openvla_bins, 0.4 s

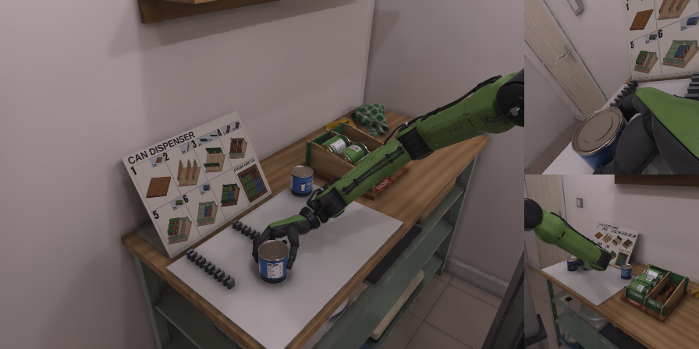R 28 214 969, -28 84 -47, -94 -15 29, 66, tips 14 5 125, 23 86 125, 5 87 125, -10 38 59. Base. Camera 1541, -2 -86 -52

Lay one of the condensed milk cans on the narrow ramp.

127 98 110 128 128 128 138 128 128 128 128 128 128 128 128 128 128 128 128 128 128 128
